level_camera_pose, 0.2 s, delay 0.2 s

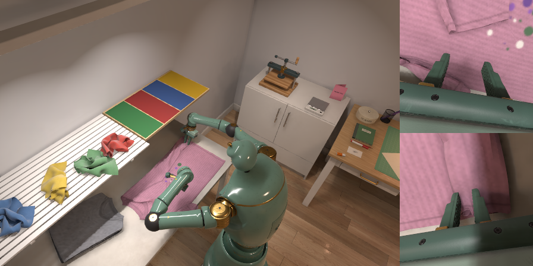R 23 1503 1410, -16 97 -21, -81 -1 58, 20. L -29 1422 934, -22 97 13, 50 0 86, 55. Base. Camera 2302, 5 70 71, 100 -8 0
R506876603484597479419499558020 L493855484478597513550500586055 B500500500

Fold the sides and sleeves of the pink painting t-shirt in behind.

R506876603485597479419500558013
